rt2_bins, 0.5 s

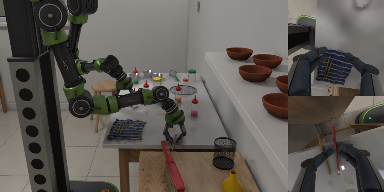R 554 -112 17, 0 0 -100, -99 16 0, 11, tips 0 -15 145, 12 13 147, -12 14 147. L 292 131 86, 0 0 -100, 99 16 0, 44, tips 0 31 145, 12 -30 146, -12 -30 146. Base. Camera 507 -1347 728, -7 93 -37, 100 7 -1

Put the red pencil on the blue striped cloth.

0 127 122 128 128 128 128 220 128 126 128 128 128 128 128 128 128 128 128 128 128 128 128 165 128 128 128 128 128 128 128 128 128 128 128 128
